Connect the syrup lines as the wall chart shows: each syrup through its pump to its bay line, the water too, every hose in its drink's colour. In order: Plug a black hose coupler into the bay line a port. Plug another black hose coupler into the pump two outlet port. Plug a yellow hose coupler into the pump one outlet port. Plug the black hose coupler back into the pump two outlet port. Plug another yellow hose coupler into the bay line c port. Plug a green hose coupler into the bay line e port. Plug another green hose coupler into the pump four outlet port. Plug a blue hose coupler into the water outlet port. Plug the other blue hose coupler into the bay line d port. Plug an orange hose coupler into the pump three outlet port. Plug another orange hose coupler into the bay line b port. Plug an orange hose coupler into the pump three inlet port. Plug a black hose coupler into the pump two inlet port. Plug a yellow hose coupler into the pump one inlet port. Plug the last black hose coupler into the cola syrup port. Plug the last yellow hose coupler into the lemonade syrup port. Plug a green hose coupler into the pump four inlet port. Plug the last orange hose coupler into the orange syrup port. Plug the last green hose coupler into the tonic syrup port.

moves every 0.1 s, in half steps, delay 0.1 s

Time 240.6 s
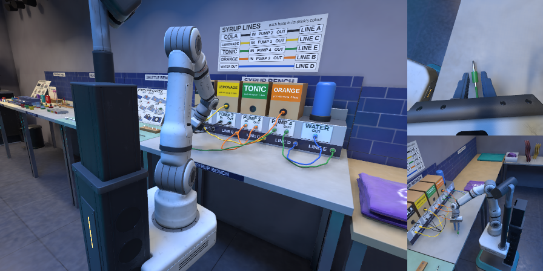C516 R478576496451586514527500596023e483476413

hold
hold
hold
R500510500500498500500
R500524500
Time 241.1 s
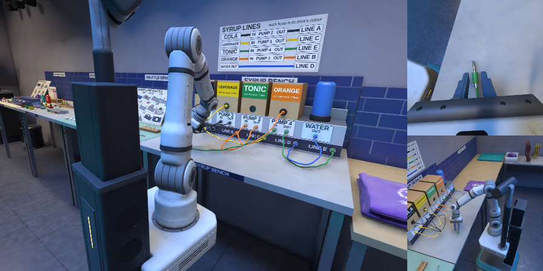C516 R478577496451586513526500596023e484476413

R500534500500496500500
R499536497
R499534497500498500500
R501526498500498500500
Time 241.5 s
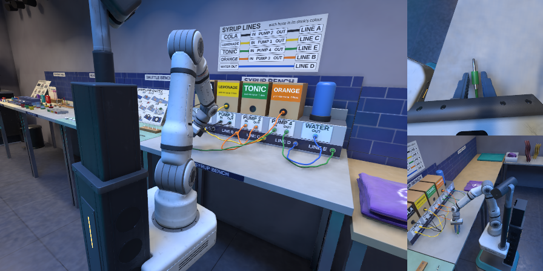C516 R478585496451586512524500597023e485477418

R501514498
hold
hold
R500498500500500500477
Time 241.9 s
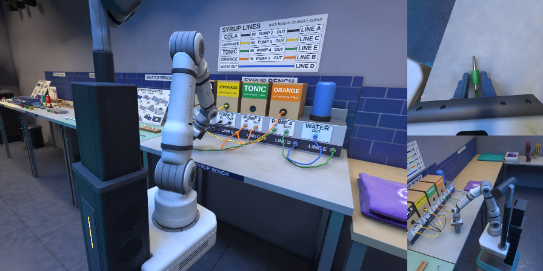C516 R478587495451586512524500597023e486477419

hold
hold
R500500500
hold
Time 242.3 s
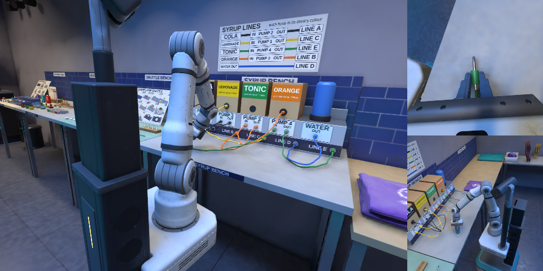C516 R478587495451586512524500597014e486477419

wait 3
R500484500
R500464500
R500438500
R503422502500502500500
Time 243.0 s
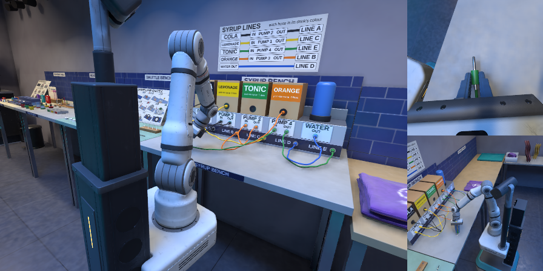C516 R478583495451586512524500597014e485477417

R521416508500512500500
R539422516500524500500
R551440520500532500500
R554460522500536500500
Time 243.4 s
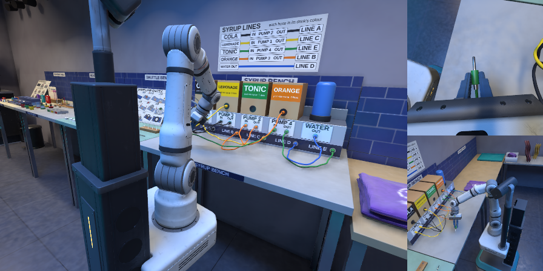C516 R484565498453586518535500594014e482475407

R556470523500538500500
R558472524500538500500
R558472524500538500500
R559472523498538499500
